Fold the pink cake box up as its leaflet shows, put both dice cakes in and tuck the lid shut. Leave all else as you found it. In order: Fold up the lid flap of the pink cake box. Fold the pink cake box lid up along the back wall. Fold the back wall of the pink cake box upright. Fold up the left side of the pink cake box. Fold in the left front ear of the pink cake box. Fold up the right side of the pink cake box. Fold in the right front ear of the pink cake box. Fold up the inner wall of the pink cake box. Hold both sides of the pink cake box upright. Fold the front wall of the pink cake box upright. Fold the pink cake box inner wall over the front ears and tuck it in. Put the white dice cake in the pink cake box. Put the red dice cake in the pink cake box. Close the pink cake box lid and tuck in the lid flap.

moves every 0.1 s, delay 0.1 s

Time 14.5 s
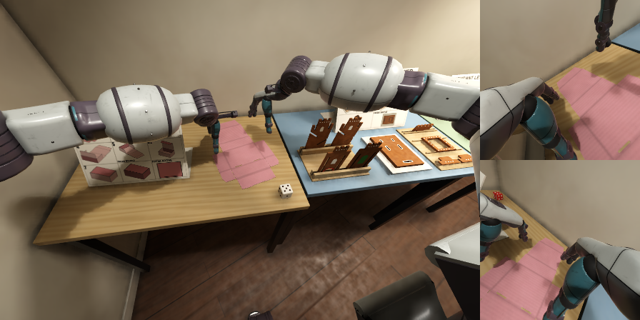C549 R521619407492599487454508588119t521486652i530630654m506630654e634551327 L471634395501600493520493402119t521514652i530370654m506370654e386553303

R504511514503499496500e492489508
R505508514503499496500e494489506
R505507512503499496500e493490506
R506508510502500496500e495491505
R506505509502500497500e496492504
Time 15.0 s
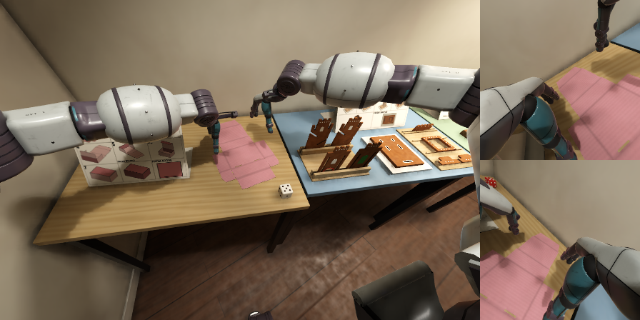C549 R523623414499600491454508588119t521486652i530630654m506630654e630546331 L471634395501600493520493402119t521514652i530370654m506370654e386553303

R505503508502500498500e497493503
R504503507502500498500e498495502
R503502505e498496502
R502501503
R501501501500500499500
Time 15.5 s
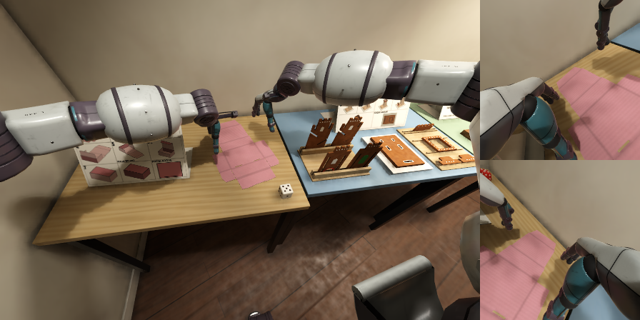C549 R526625417503600494454507589119t521486652i530630654m506630654e628542332 L471634394501600493520493402119t521514652i530370654m506370654e385553302

hold
hold
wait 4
R499500500
hold
hold
